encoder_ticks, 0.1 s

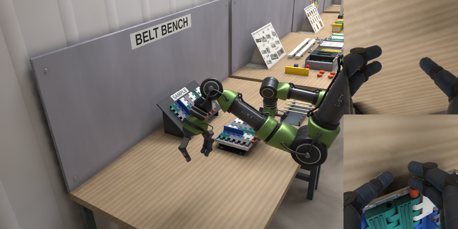R joints -12 -2 101 -15 -103 -79, 445 -111 872, 1 42 -91, 2 91 42, 19, tips 0 -18 145, 12 18 147, -12 17 146. L joints 7 11 111 -33 -96 -133, 528 338 1021, 0 0 -100, 43 90 0, 50, tips 0 34 146, 12 -33 147, -12 -33 147. Torso joints 719. Base. Camera 36 1111 1641, 54 -71 -45, -82 -57 -8
1906,2030,3199,1876,880,1146,19,0,-18,145,12,18,147,-12,17,146,2132,2168,3309,1676,959,529,50,0,34,146,12,-33,147,-12,-33,147,719,0,0,2048

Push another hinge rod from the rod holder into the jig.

1910,2016,3226,1875,869,1139,14,0,-14,144,12,14,146,-12,15,146,2132,2168,3310,1676,959,529,50,0,34,146,12,-33,147,-12,-33,147,719,0,0,2048
